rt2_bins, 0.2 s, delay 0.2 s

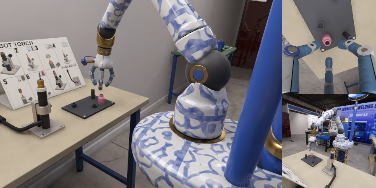R 547 -182 109, 13 -1 -99, 56 -83 8, 43, tips 0 -29 147, 26 15 146, -26 15 147. Camera -16 543 450, 40 -83 -38, -88 -46 7

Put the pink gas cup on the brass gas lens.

0 127 127 122 129 133 131 178 128 128 128 128 128 128 128 128 128
